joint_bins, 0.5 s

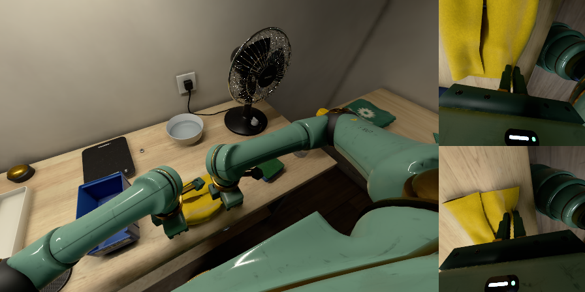R joints 62 41 -89 129 95 -109 33, 296 -137 43, -2 0 -100, -100 0 2, 8. L joints 48 14 -75 115 101 -137 50, 293 12 44, -2 0 -100, -100 -1 2, 6. Torso joints 404. Base. Head -25 50. Camera 115 -32 556, 58 -27 -77, -42 -91 0

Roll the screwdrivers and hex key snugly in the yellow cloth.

142 126 134 116 155 126 117 17 141 127 136 117 148 128 122 16 128 128 128 128 128 128
